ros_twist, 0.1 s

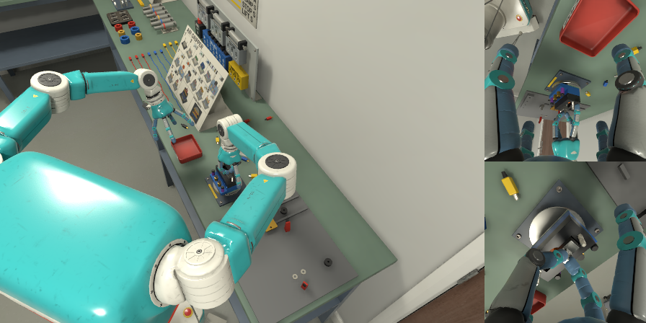R 519 -112 109, -6 -1 -100, -77 64 4, 0, tips 0 -5 121, 75 0 122, 0 7 121, -76 0 122. L 567 137 168, -8 -44 -90, 81 49 -32, 126, tips 0 73 123, 73 0 123, 0 -73 123, -73 0 123. Base. Camera -145 -409 1057, 59 22 -77, 39 -92 3

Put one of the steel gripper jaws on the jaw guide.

right_twist: {linear: {x: -0.003, y: -0.001, z: -0.008}, angular: {x: 0.03, y: 0.04, z: 0.00}}
right_gripper: {position: 0.000}
right_thumb: {thumb_x: 0.000, thumb_y: 0.000, thumb_z: 0.000}
right_index: {index_x: 0.000, index_y: 0.000, index_z: 0.000}
right_middle: {middle_x: 0.000, middle_y: 0.000, middle_z: 0.000}
right_ring: {ring_x: 0.000, ring_y: 0.000, ring_z: 0.000}
left_twist: {linear: {x: 0.000, y: 0.000, z: 0.000}, angular: {x: 0.00, y: 0.00, z: 0.00}}
left_gripper: {position: 0.126}
left_thumb: {thumb_x: 0.000, thumb_y: 0.000, thumb_z: 0.000}
left_index: {index_x: 0.000, index_y: 0.000, index_z: 0.000}
left_middle: {middle_x: 0.000, middle_y: 0.000, middle_z: 0.000}
left_ring: {ring_x: 0.000, ring_y: 0.000, ring_z: 0.000}
cmd_vel: {linear: {x: 0.000, y: 0.000}, angular: {z: 0.00}}
